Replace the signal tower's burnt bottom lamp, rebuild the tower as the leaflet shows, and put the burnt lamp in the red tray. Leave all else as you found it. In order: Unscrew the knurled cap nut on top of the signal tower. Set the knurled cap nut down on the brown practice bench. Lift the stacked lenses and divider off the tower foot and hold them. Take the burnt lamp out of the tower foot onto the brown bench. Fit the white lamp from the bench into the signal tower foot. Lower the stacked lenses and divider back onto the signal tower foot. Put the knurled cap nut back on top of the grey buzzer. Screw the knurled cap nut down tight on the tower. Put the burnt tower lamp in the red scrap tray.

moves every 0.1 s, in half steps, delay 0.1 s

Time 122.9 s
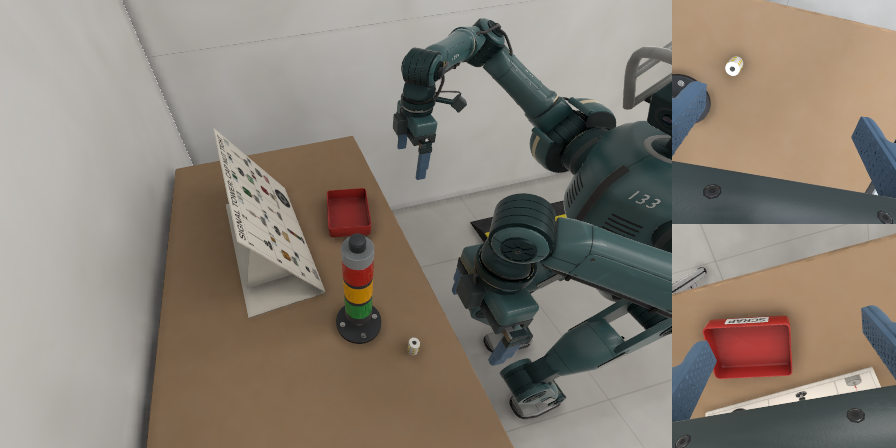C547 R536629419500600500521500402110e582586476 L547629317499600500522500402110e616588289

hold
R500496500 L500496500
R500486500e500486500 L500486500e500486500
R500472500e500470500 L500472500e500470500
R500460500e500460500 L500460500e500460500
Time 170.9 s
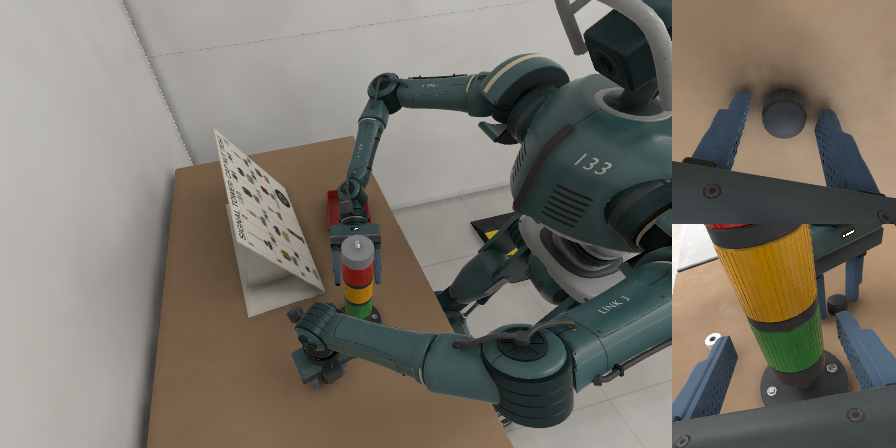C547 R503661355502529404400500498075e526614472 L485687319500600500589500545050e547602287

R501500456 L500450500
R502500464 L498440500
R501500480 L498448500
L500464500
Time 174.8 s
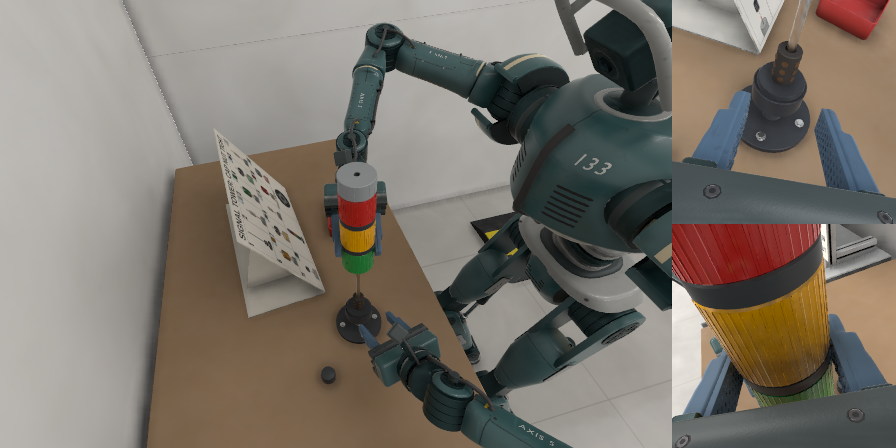C547 R503620344502529404400500497057e522582466 L510661336460544580589500545050e592617249

hold
hold
R500490500
R500482500
R500478500
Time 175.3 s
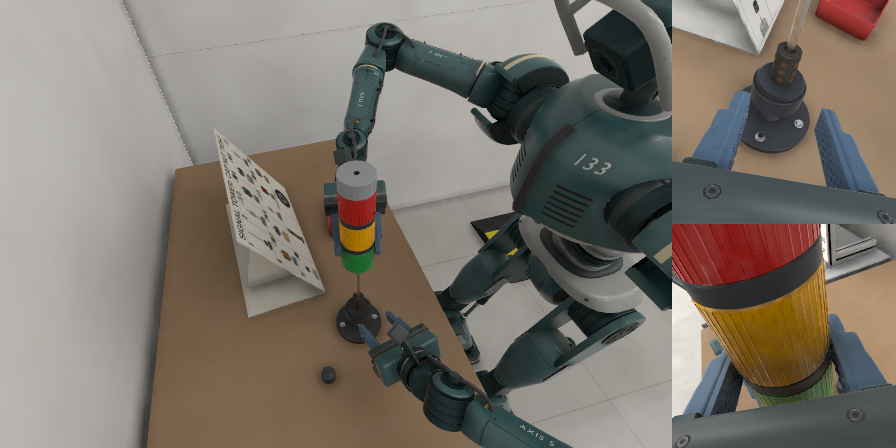C547 R503619344502529404400500498057e522582466 L510661336460544580589500545050e592618249

R502476500
R500468500
R500460500
R500454500
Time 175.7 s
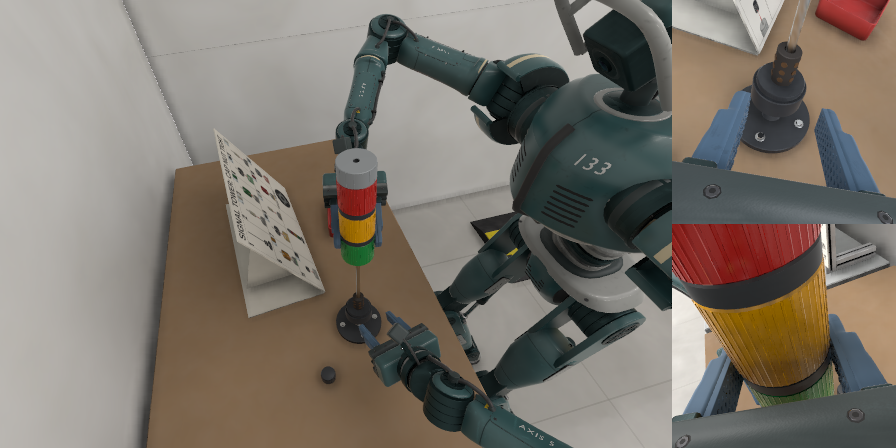C547 R503613344502529404400500498057e524577466 L510661336460544580589500545050e592618249

R502452502
R500456514
R499464528
R498478546
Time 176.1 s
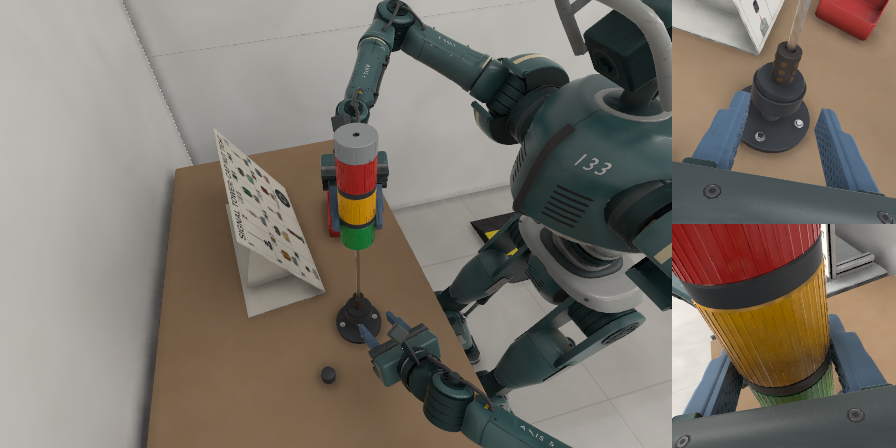C547 R503603346502530404400500497057e527570466 L510661335460544580589500545050e592618249

R499492557
R500496561
R499498563
R500498561e535504543
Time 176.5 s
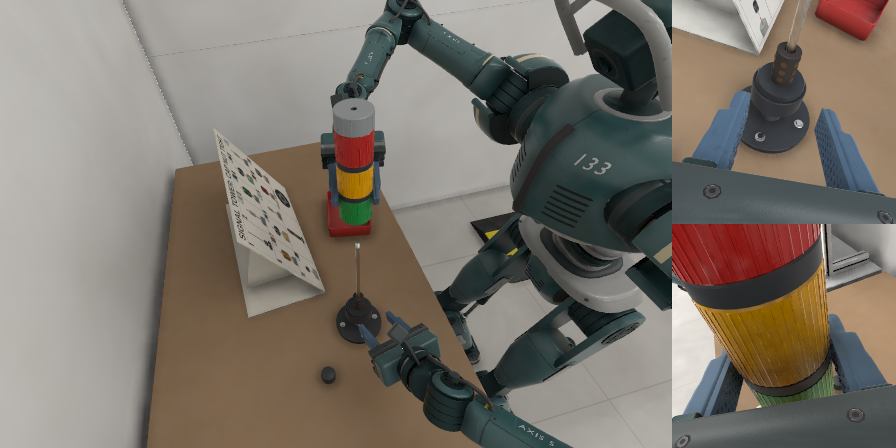C547 R503602358502529404400500498057e533571476 L510661336460544580589500545050e592618249

R500500559e534506538
R499498557e532510536
R500500551e529516533
R500498538e522520528
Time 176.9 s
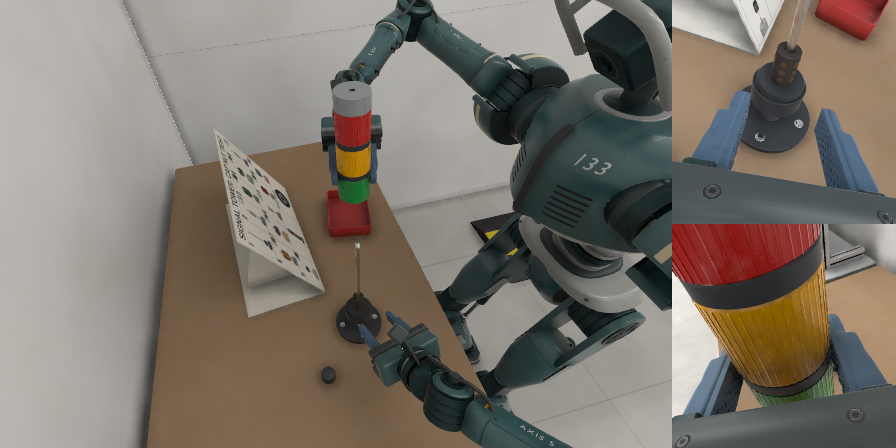C547 R502602371502529404400499498057e541573485 L510660336460544580589500545050e592618249

R499498528
R500500514
hold
hold
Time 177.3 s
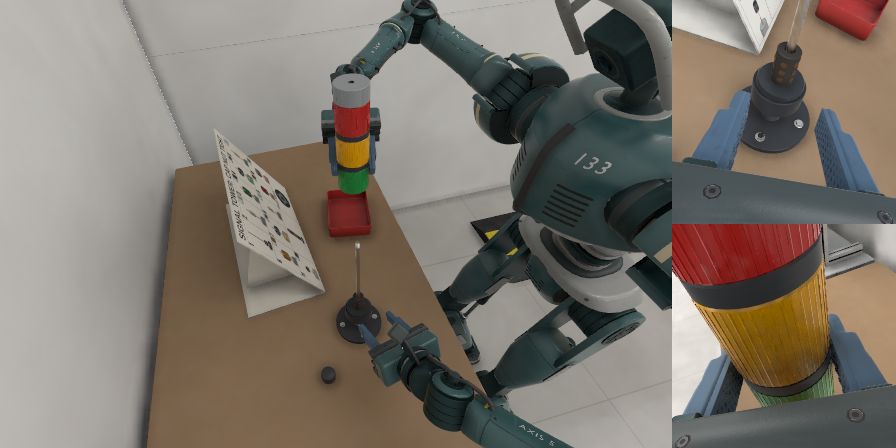C547 R502602377502530405400500498057e544576490 L510661336460544580589500545050e592618249

R500498500
L502498500
L500500502502500500492
L491506515
L482512532
L476518545
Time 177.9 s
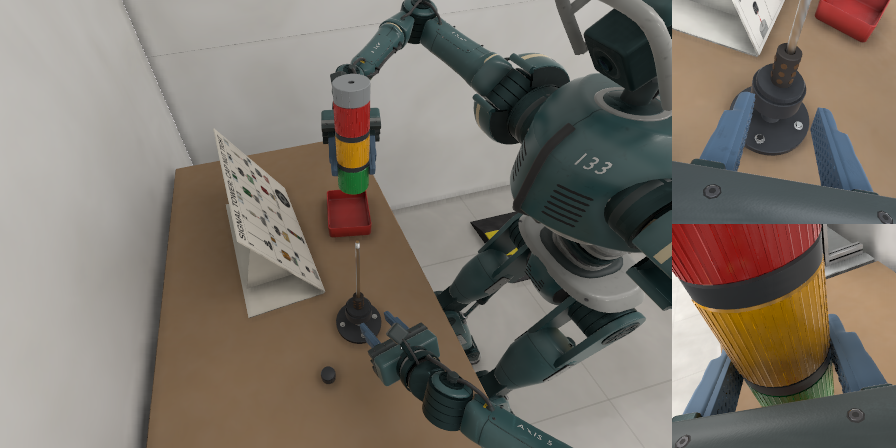C547 R502602376502530405400500498057e544576490 L509661337460543581589499545042e591618250

L473520550
L473516550
L474510546498500502500
L479506539
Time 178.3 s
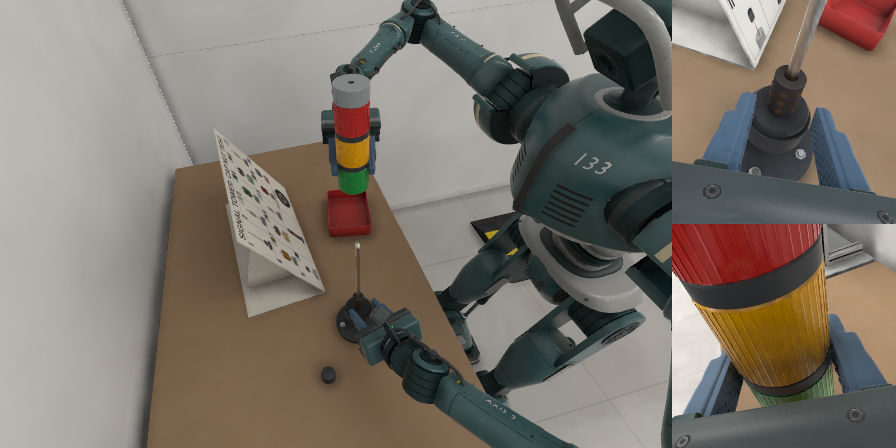C547 R502602376502530405400500498057e544576490 L504665347460543581589499545042e581621255

L485504530
L493500517
L497500506
hold
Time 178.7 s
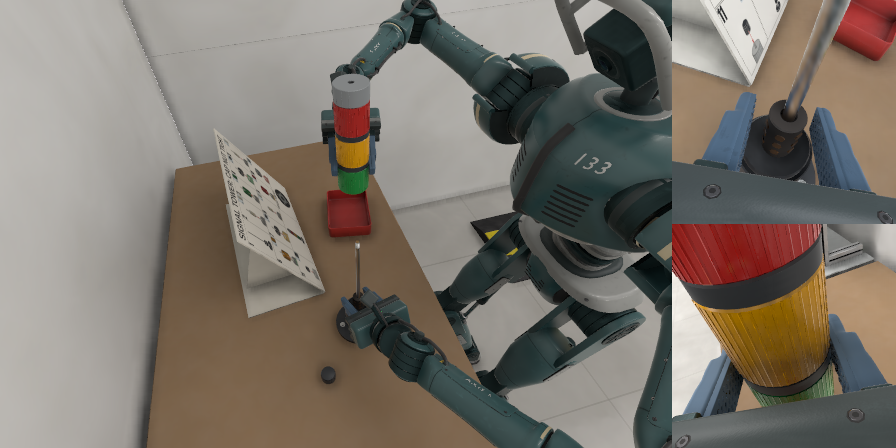C547 R502602376502530405400500498057e544576490 L500666354460544580589500545042e574621259

hold
L502500498500500500476
L505500497
hold
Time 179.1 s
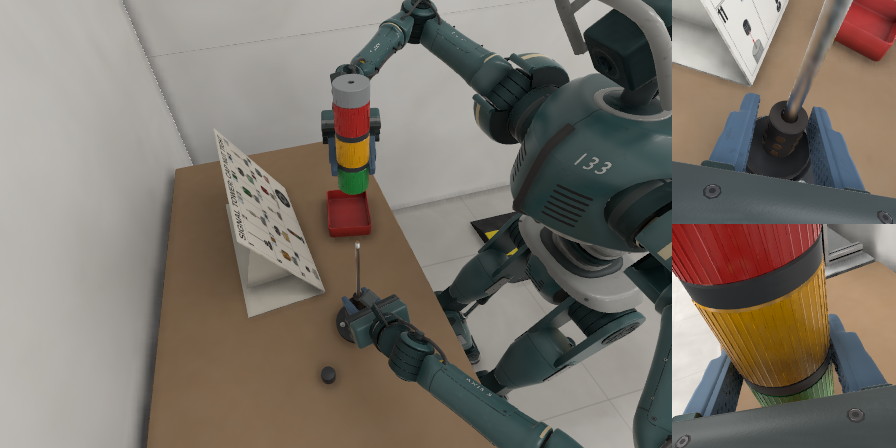C547 R502602376502530405400500498057e544576490 L500666354460544580589500545032e574621259

hold
hold
L500498500
L500486500
L500468500
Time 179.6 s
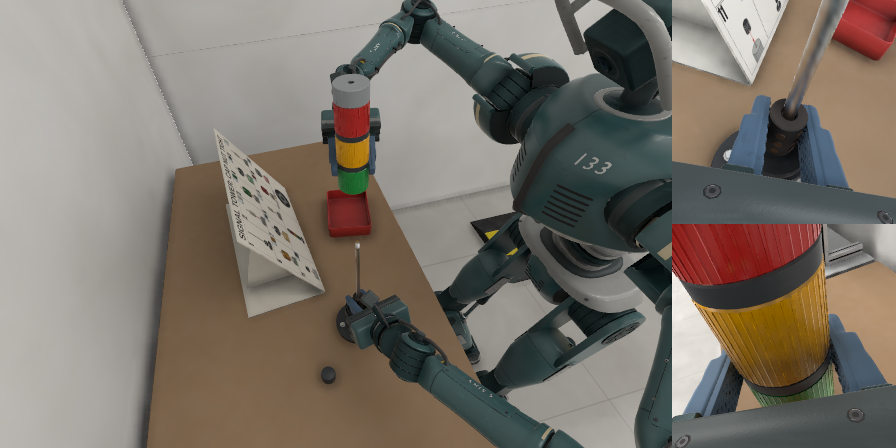C547 R502602376502530405400500498057e544576490 L500666354460544580589500545022e575621259

L500450500
L500434500
L500428500e496446489
L500424500e498442489
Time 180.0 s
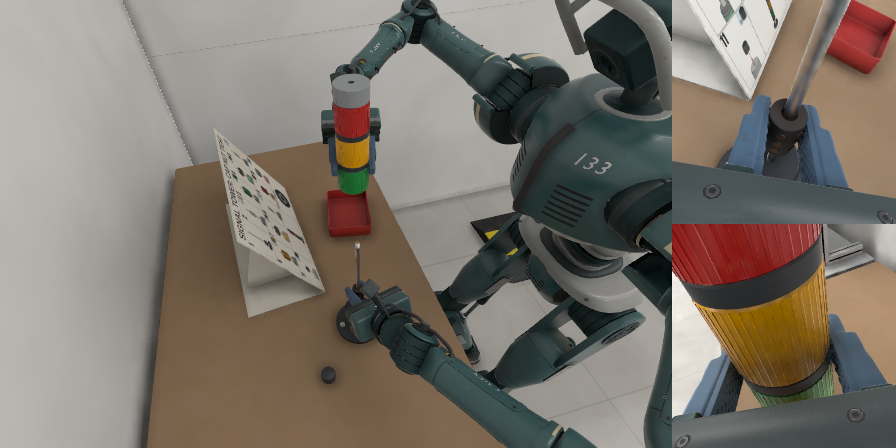C547 R502602376502530405400500498057e544576490 L501656354460544580589500545022e574613257

L500422500e502448490
L500422500502500500500e503452492
L498424500
L498422500
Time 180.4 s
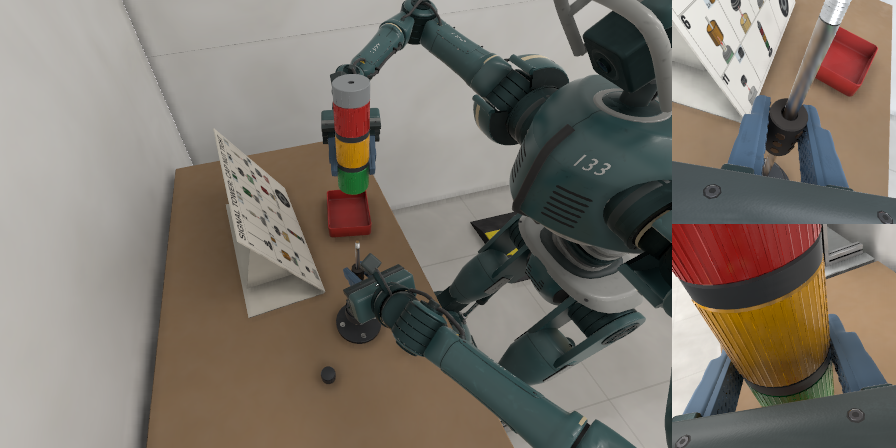C547 R502602376502530405400500498057e544576490 L501641354460544580589500545022e574601255

L498420500
L498422500
L498422500
L501426496
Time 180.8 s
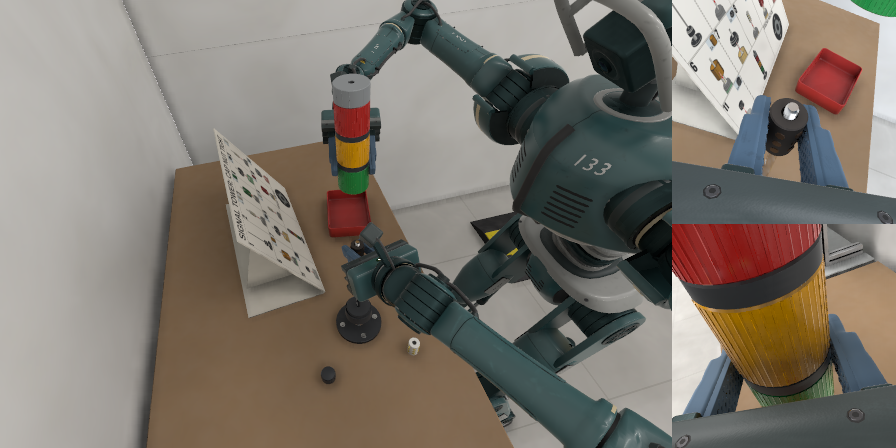C547 R502602376502530405400500498057e544576490 L501622354460544581590500544022e575593255

L511442473
L526464452498500500500
L553496450489500494500
L571522465478500488500
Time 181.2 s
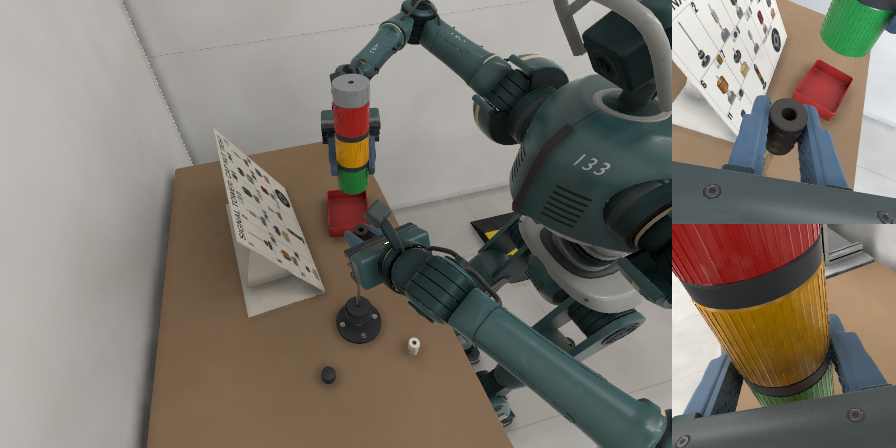C547 R502602377502530405400500498057e544576490 L504610348460544580589500545021e580589252

L577536491470502485500e534462490
L574544508468502482500e511454504
L566558527474500485500
L555572544481500491500
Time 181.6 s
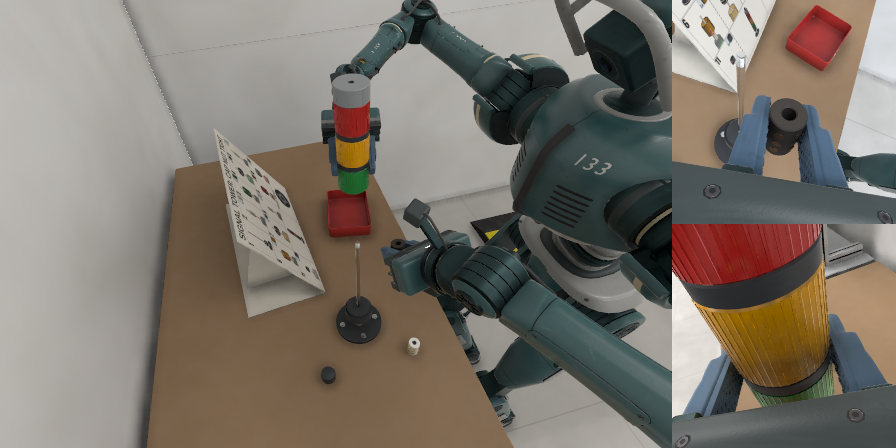C547 R502602376502530405400500498057e544576490 L519616345465563570590500545021e588581250

L533578558492500497500
L513580567504500503500
L502580571513500506500
L498578573517500509500
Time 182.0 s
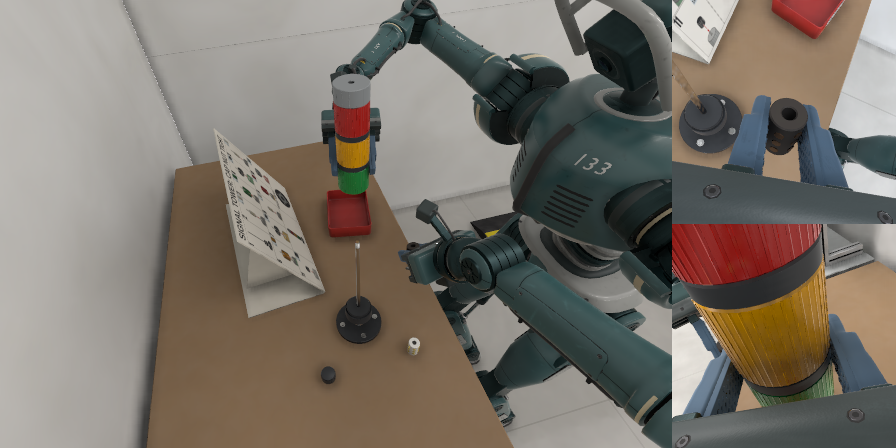C547 R502602376502530405400500498057e544576490 L527633357467569565589500545021e578579255

L496578574517500509500
L494578574519500509500
L492578572519498509500
L492578570517498509500
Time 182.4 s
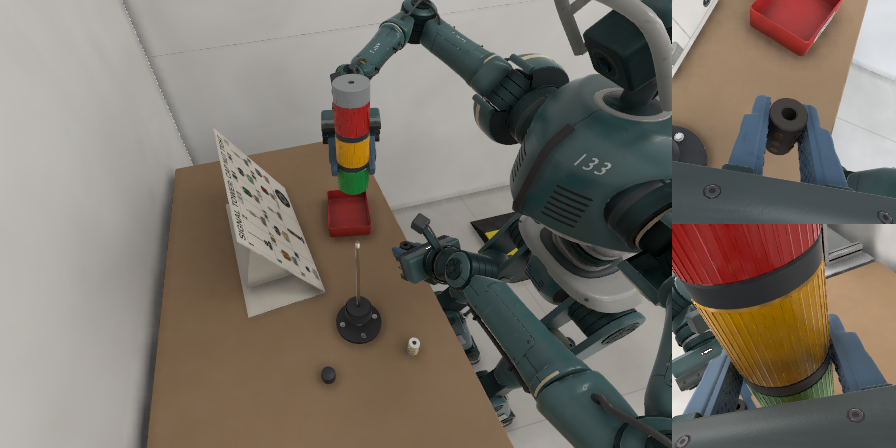C547 R502602376502530405400500498057e544576490 L526650373464558573590500544021e565600262

L493580564515498509500e515652545
L494582558513498506500e537652547
L497582540509498506500e548626543
L498578524506500503500e547592532
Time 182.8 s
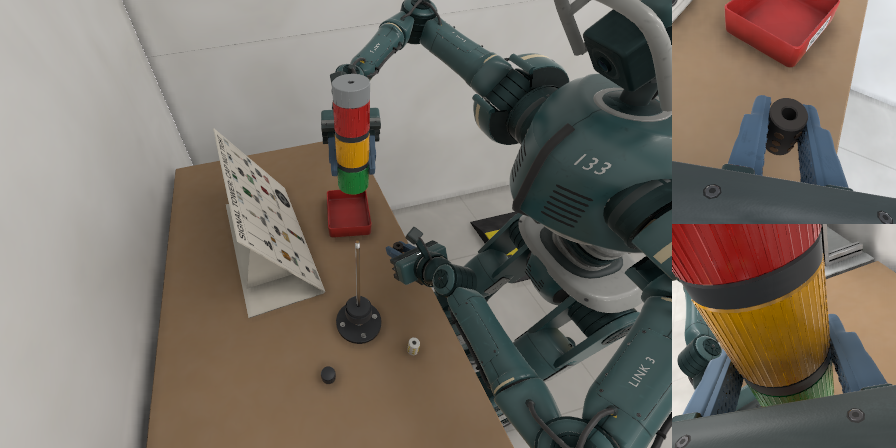C547 R502602376502530405400500498057e544576490 L525667388461547579590500544021e567632272

L498566510504500503500e539564523
L500546502e528540515
L500524500
hold
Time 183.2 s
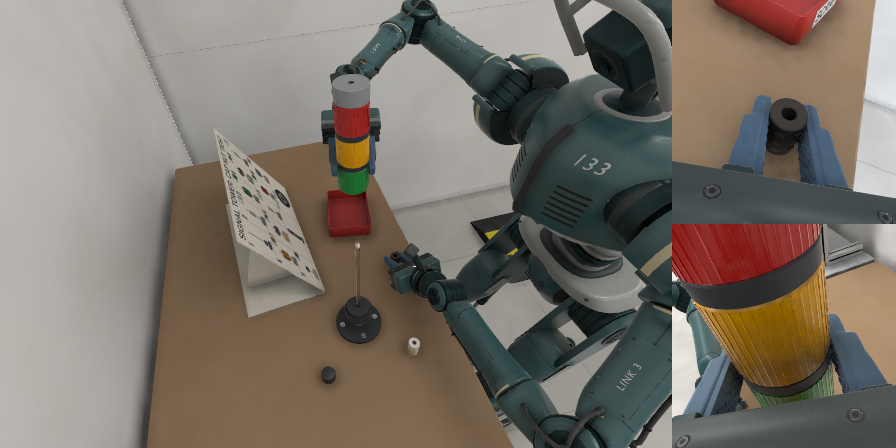C547 R502602376502530405400500498057e544576490 L525681391460543581590500544021e575647277

L500502500
hold
L500502500
L500504500
L500508500e510510504
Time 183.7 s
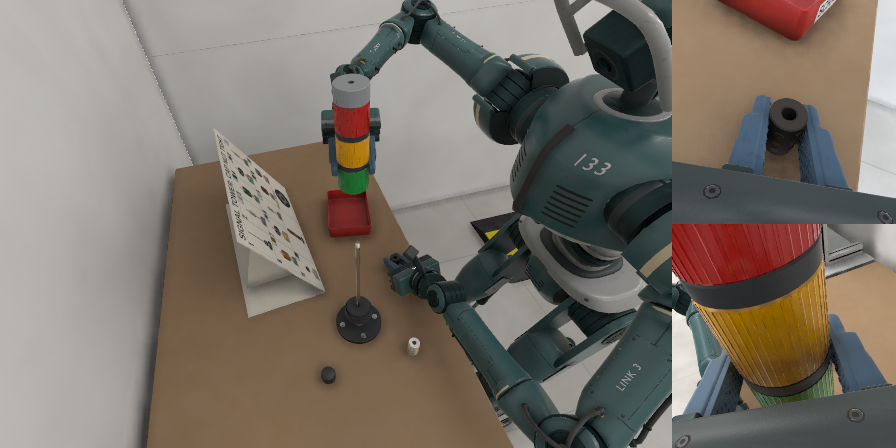C547 R502602376502530405400500498057e544576490 L525682391460543581590500545021e575648278

L500510500e513512504
L500510500e511510504
L500510500e510510504
L500510498e508510503
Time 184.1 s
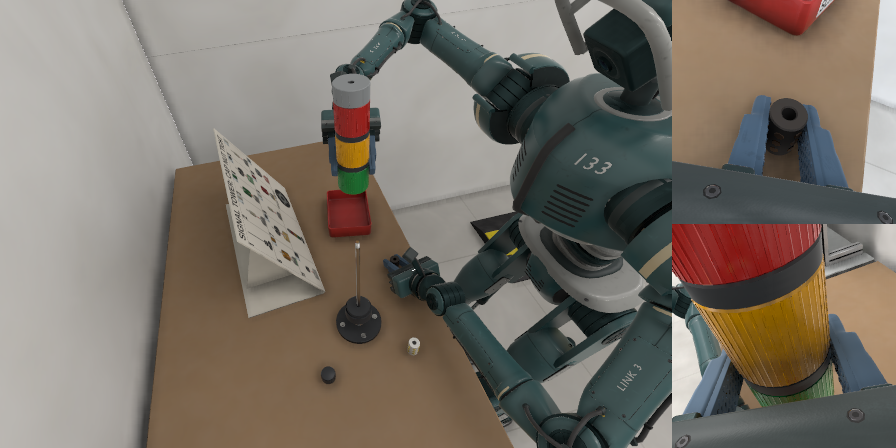C547 R502602376502530405400500498057e544576490 L525684391460543581590500544021e577650279

L502512498e508510503
L500500500e498498500
hold
hold
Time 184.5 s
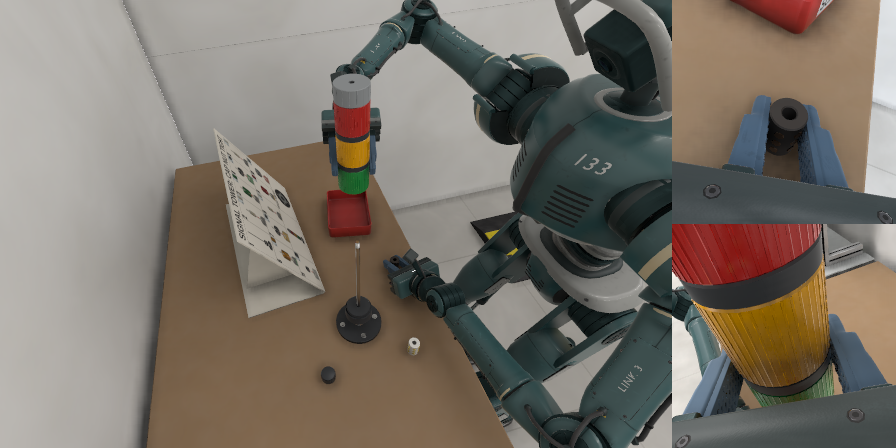C547 R502602376502530405400500498057e544576490 L525685391460543581590500545021e578651279

hold
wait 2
L500500498500500500527
hold
hold
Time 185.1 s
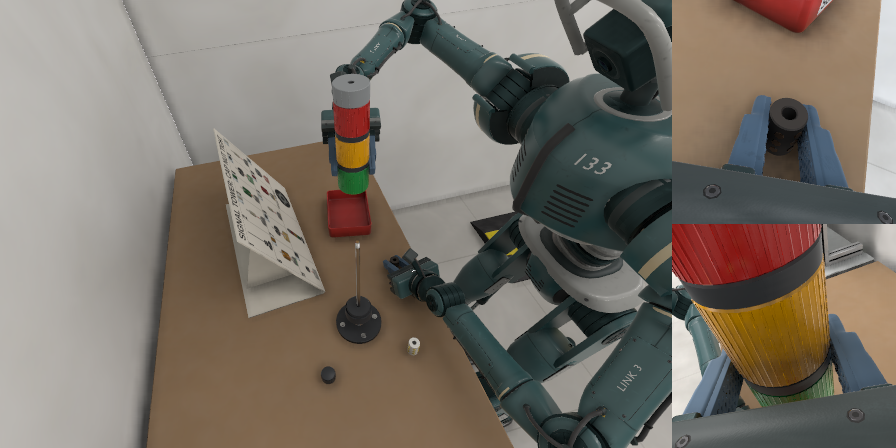C547 R502602376502530405400500498057e544576490 L524685391460543581590500545021e578651279

hold
hold
hold
hold
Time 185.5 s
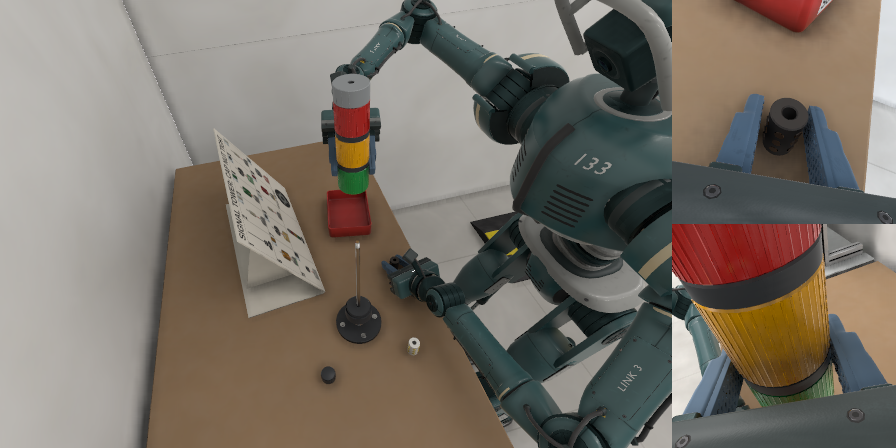C547 R502602376502530405400500498057e544576490 L524685391460543581590500545036e578650279

hold
hold
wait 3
L503492494
L509480485e516500487
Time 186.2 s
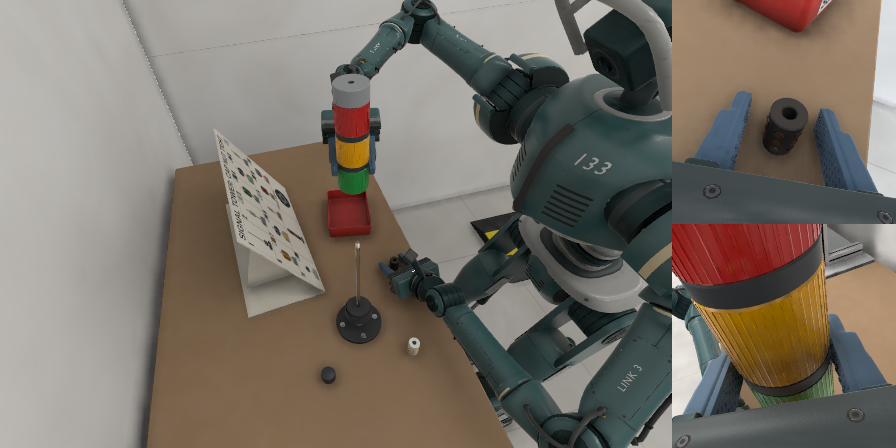C547 R502602376502530405400500498057e544576490 L524685391460543581590500545048e578650279

L513468474e522494475
L519458463498500498500
L517454448496500497500
L516456432492500497500
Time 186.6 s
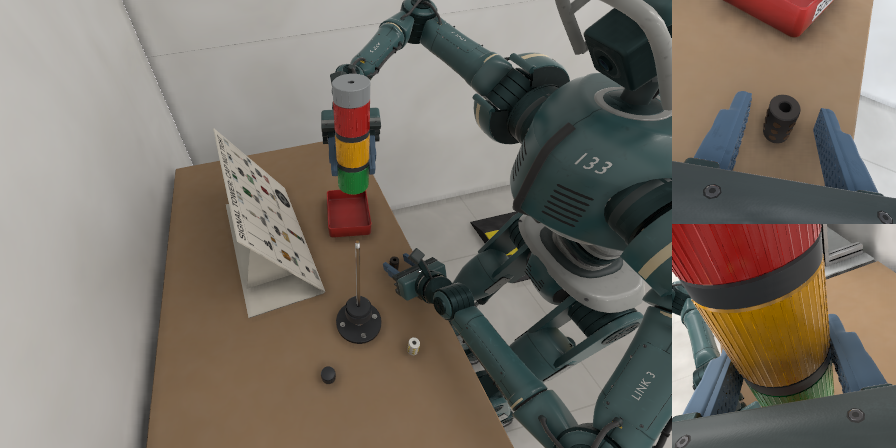C547 R502602376502530405400500498057e544576490 L527678385460544580589500545048e582648273

L516460419487500494500
L515462411485500491500e514414431
L514468407485500491500e522408433
L514474403487500494500
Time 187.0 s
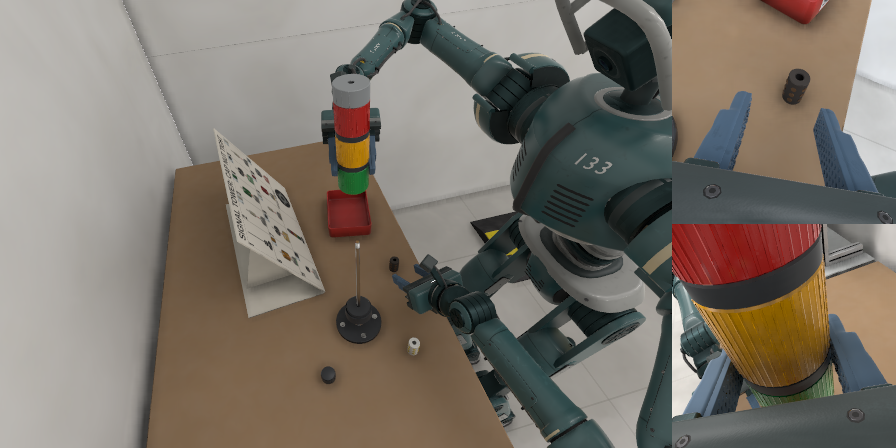C547 R502602376502530405400500498057e544576490 L531669368462552576589500545048e585634259

L515484401493500495500
L513498401498502498500
L512510407504502501500
L508520418508500503500
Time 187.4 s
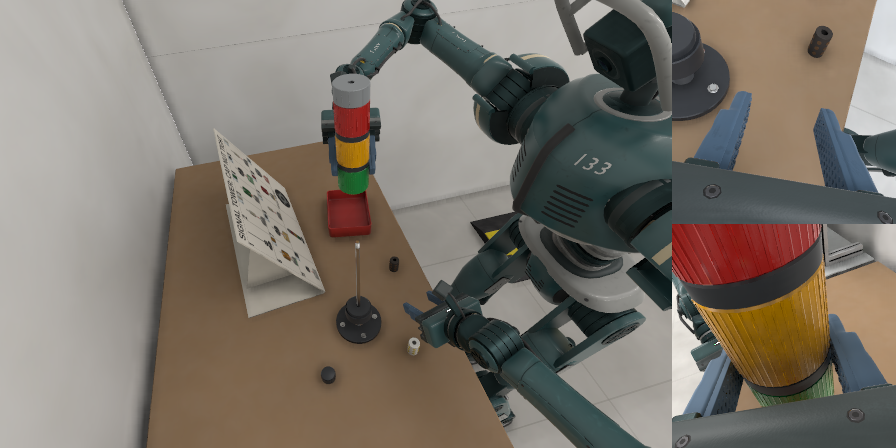C547 R502602376502530405400500498057e544576490 L534666347464558573589500545048e597617247

L508528426511500506500e571504490
L508534428515502509500e569522498
L507536432515502509500e560526502
L505526448513500508500
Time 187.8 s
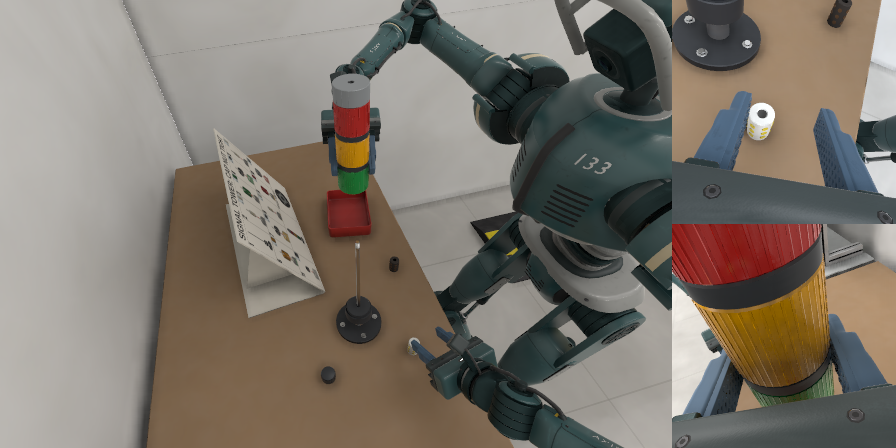C547 R502602377502530405400500498057e544576490 L535671329462551577589499545048e612616244

L504516466509500506500
L501508484
hold
L500500500
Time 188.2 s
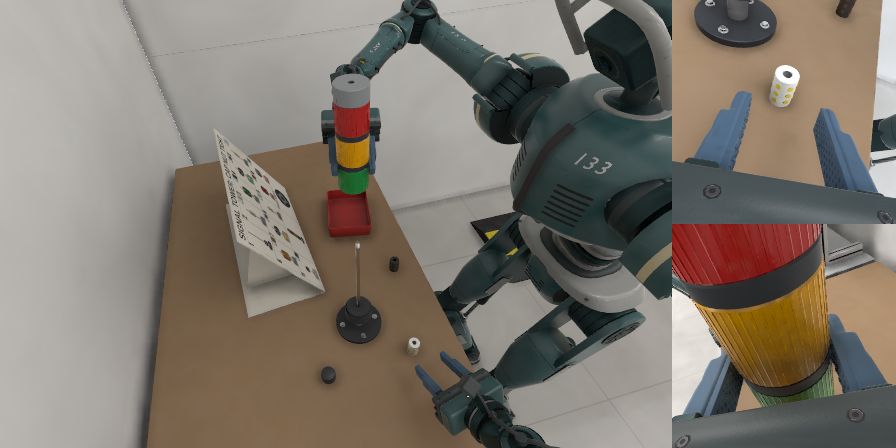C547 R502602376502530405400500498057e544576490 L536676321460544580589500545048e618619245

hold
L500502502500500500496
L496512513
L489522527
L483530538
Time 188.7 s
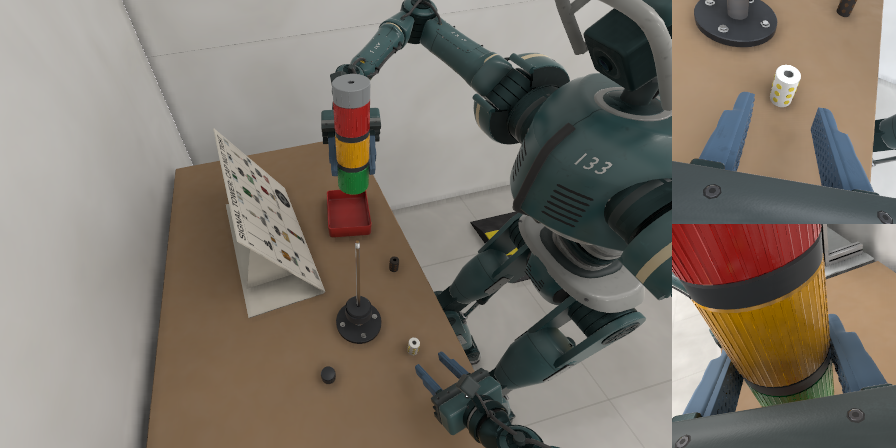C547 R502602376502530405400500498057e544576490 L535677322460544580589500545044e617620245

L480534543
L479526543
L481518539
L484512534
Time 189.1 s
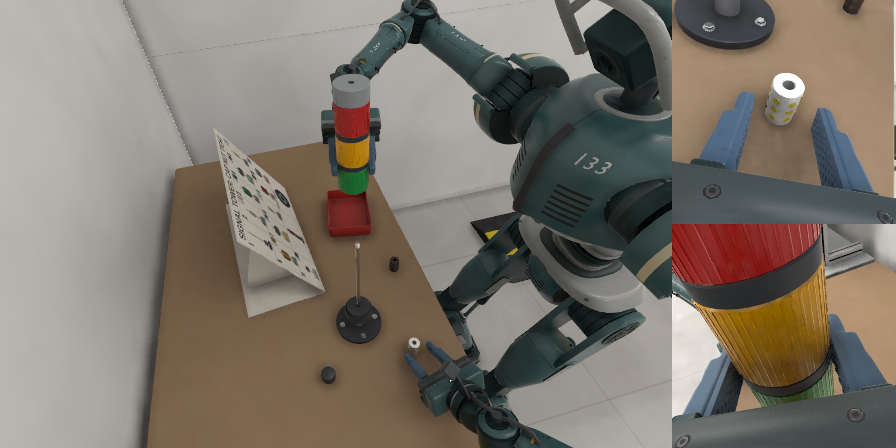C547 R502602376502530405400500498057e544576490 L531683331460544581589500545044e610628248

L487506528
L491502515
L497500504
hold
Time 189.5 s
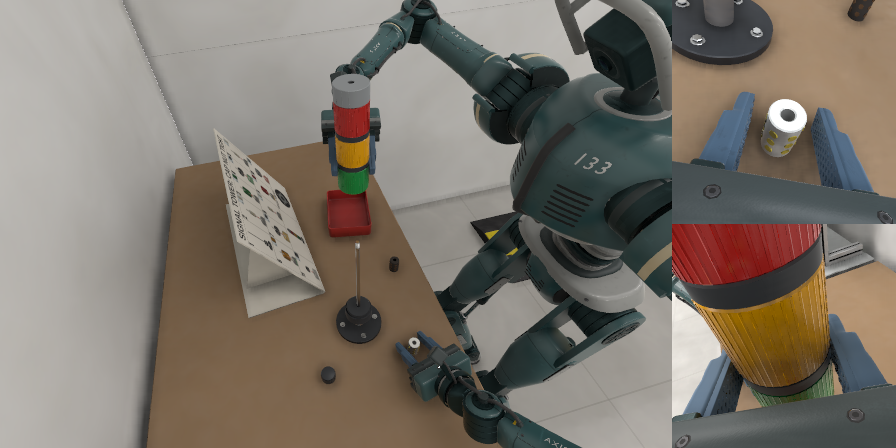C547 R502602376502530405400500498057e544576490 L528685337460544580589500545044e605630250

hold
L500500500500500500474
hold
hold
hold
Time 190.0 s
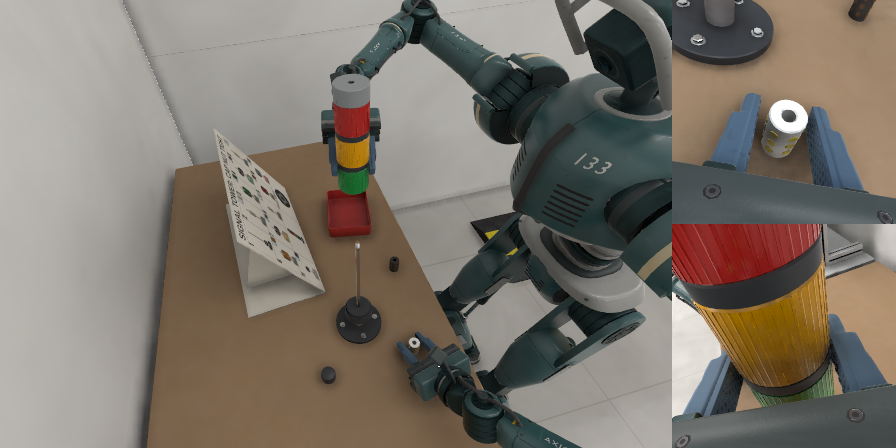C547 R502602376502530405400500498057e544576490 L528685337460544580589500545031e605630250

hold
hold
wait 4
L503492496
L505476493
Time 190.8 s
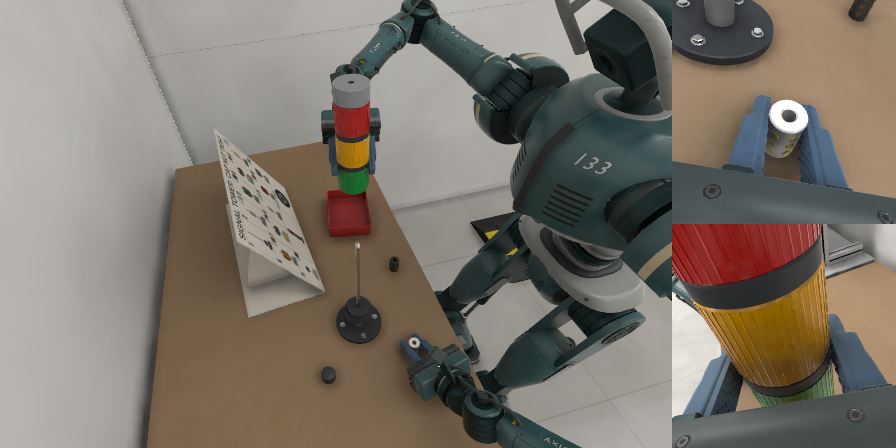C547 R502602376502530405400500498057e544576490 L528685337460544580589500545021e605630250

L504460489
L504448487
L498432489
L489418496
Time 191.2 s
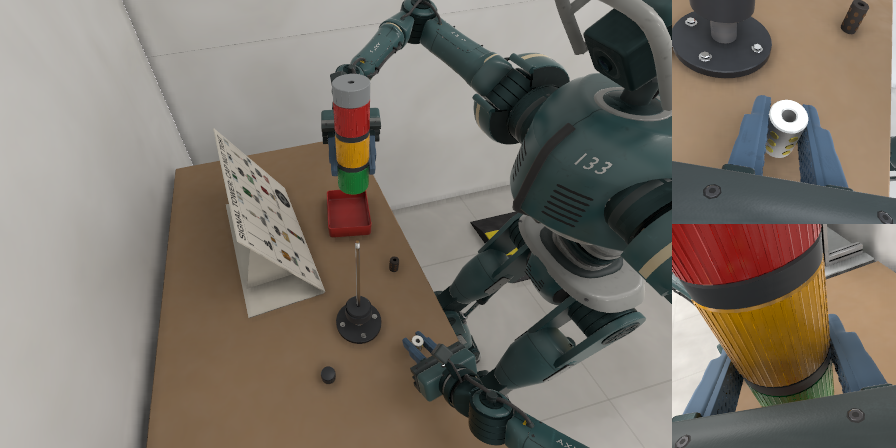C547 R502602376502530405400500498057e544576490 L529677335460544580589500545021e607625248

L482408501e490452486
L477404502e486454489
L475402504e485460493
L475402504e485464495
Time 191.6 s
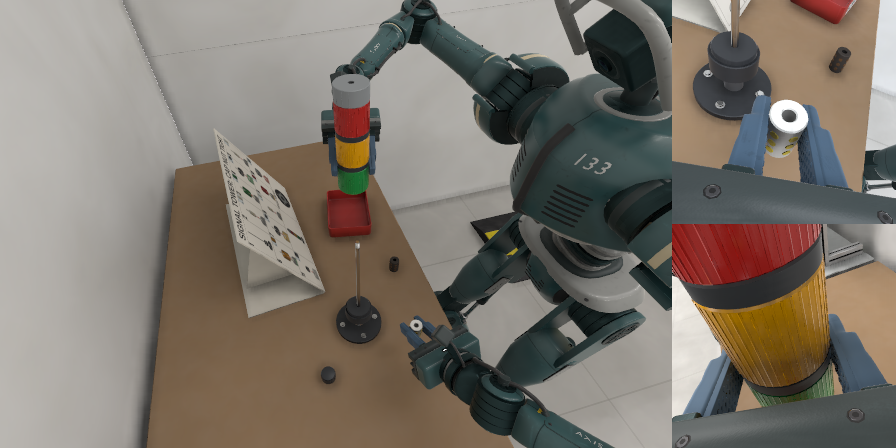C547 R502602376502530405400500498057e544576490 L526658334460544580589500545021e605615245

L475402506
L473402506
L468402507
L464404506
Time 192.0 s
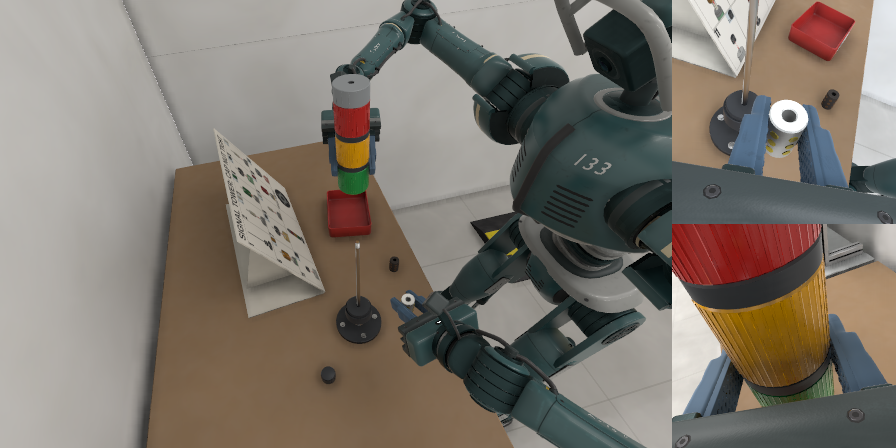C547 R502602376502530405400500498057e544576490 L520636335460544580590500544021e601607244

L460410509
L455412513502498502500
L452424522e444468519
L453442537
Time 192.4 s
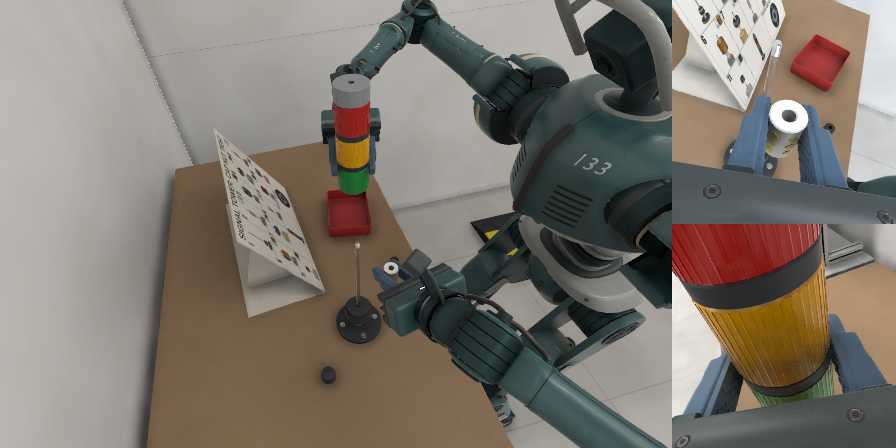C547 R502602376502530405400500498057e544576490 L512616337460544580589500545021e592602246

L457462548
L462480554
L469490550
L479498539
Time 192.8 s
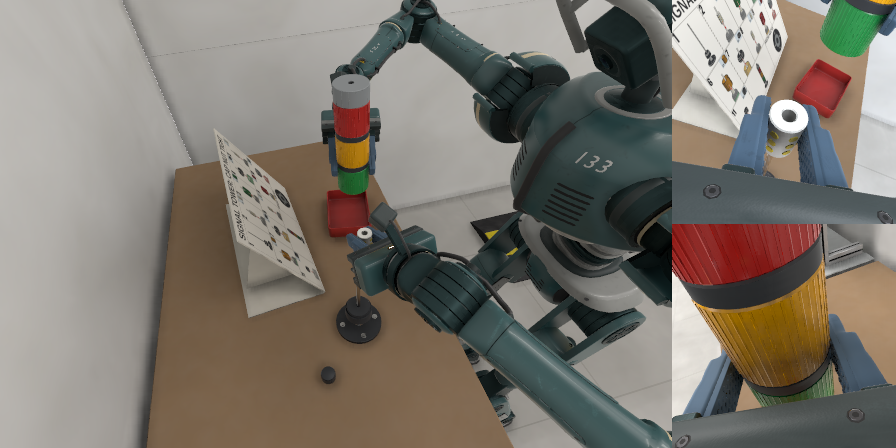C547 R502602376502530405400500498057e544575490 L502607347460544580589500545021e579597252

L487500526
hold
L500498502
hold
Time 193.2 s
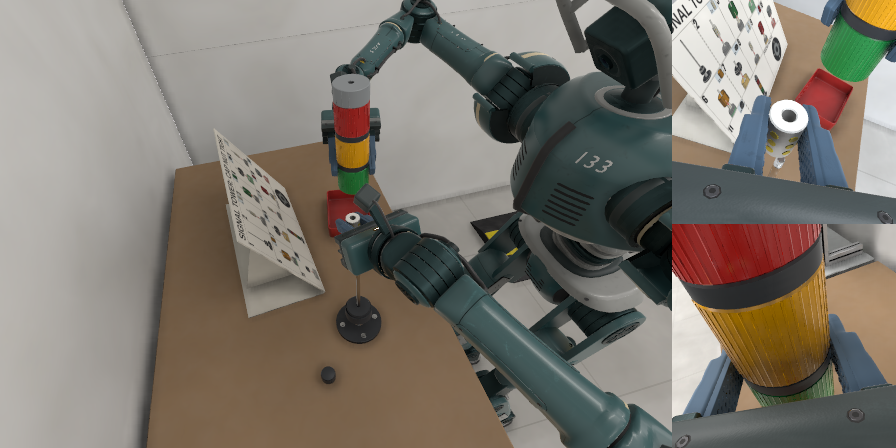C547 R502602376502530405400500498057e544575490 L499606353459543580589500545021e573596256

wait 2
L502502500
L504506501
L504510503
L504510503
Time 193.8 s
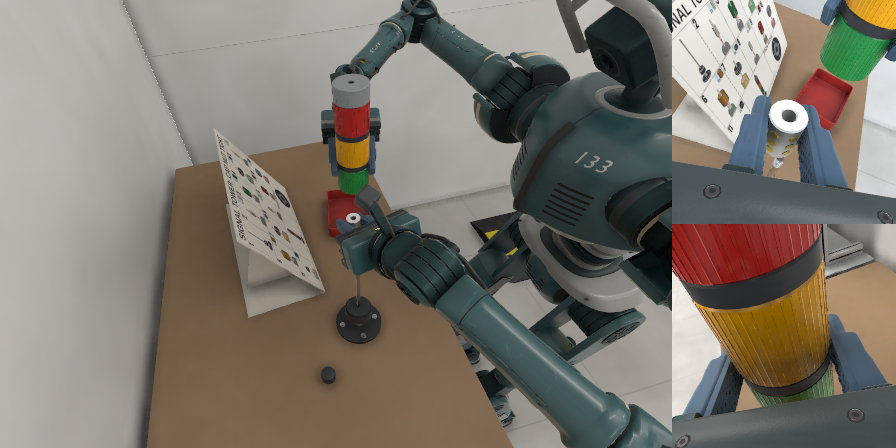C547 R502602376502530405400500498057e544575490 L500607353459543580589500545021e573596255

L504510503
L504510501
L504508501
L504508501
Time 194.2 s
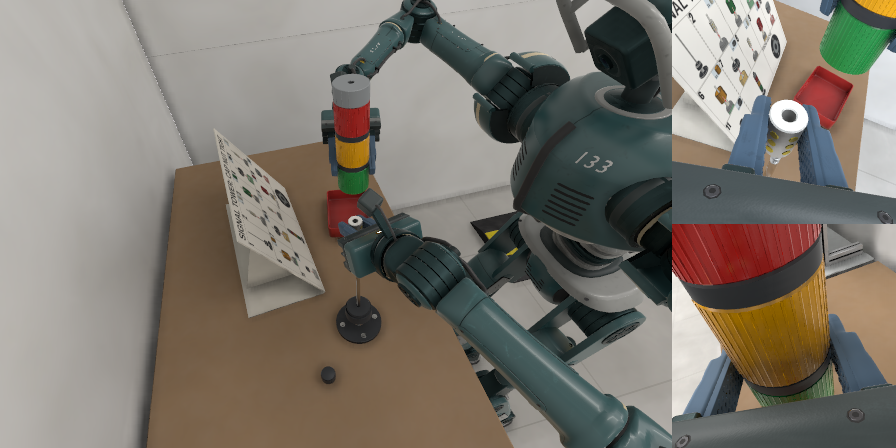C547 R502602376502530405400500498057e544575490 L500609354459543580589500545021e574597255

L504510501
L502512500
L502510500
L502510500
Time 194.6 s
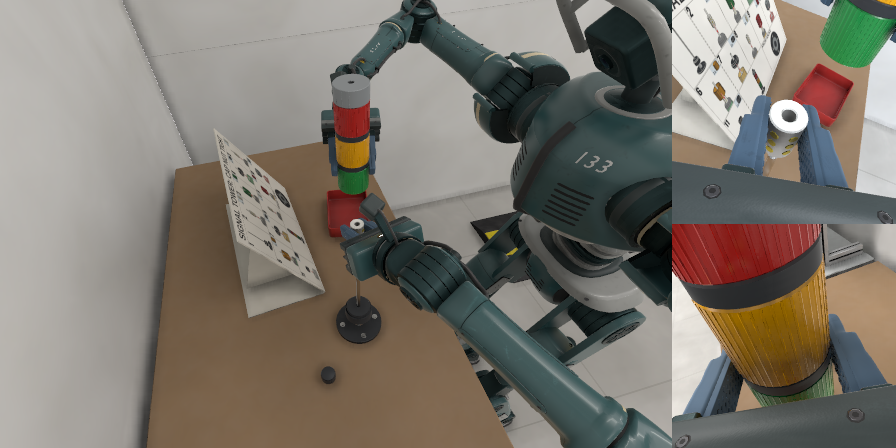C547 R502602376502530405400500498057e544575490 L501611354459543580589500545021e574598255

L500510500
L500510500
L500508500
L500508500
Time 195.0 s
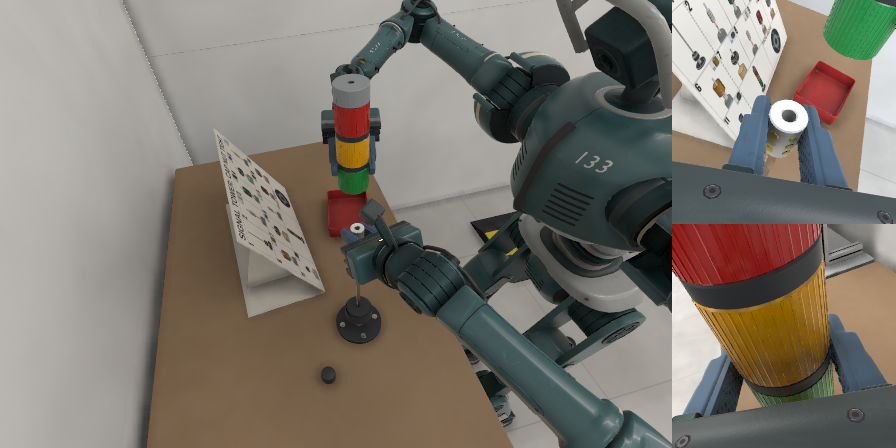C547 R502602376502530405400500498057e544575490 L501614354459543580589500545021e574599255

L500508500
hold
hold
hold
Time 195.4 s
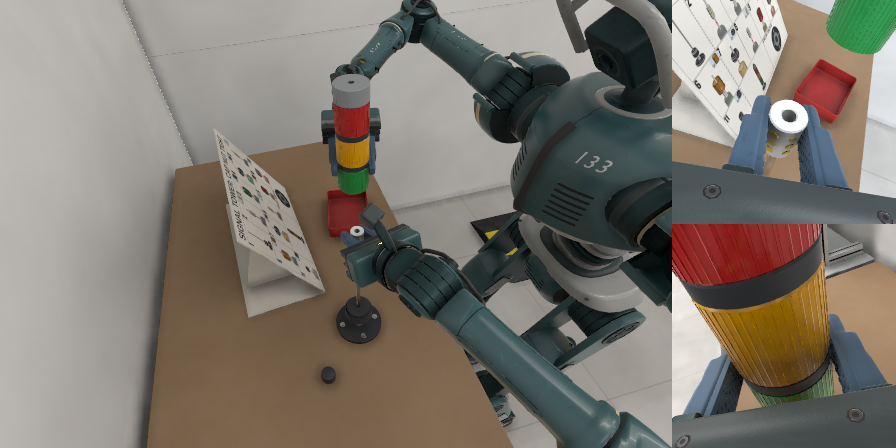C547 R502602376502530405400500498057e544575490 L501615354459543580589500545021e574599255

L502516500
L502536500
L500556500e500518502
L500568500
